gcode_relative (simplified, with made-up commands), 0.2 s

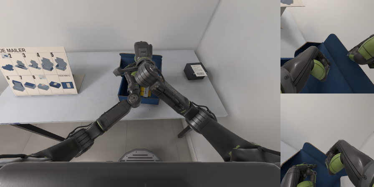R 565 8 1085, 70 5 -71, 71 5 70, 0, tips 21 44 80, 17 51 125, 6 43 74, -10 40 66, -22 39 60. L 589 16 1012, 83 -53 19, -52 -85 -8, 0, tips 21 -44 81, 17 -47 124, 6 -43 75, -10 -40 66, -23 -38 60. Base. Head 0 55. Camera 94 0 1419, 57 0 -82, 0 -100 0

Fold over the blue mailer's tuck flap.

T1 G91 G1 X-4.6 Y0.3 Z-4.8 A-0.2 B1.1 C-0.1 S0.0
T1 M100 (index) 0.5 -1.3 -0.5
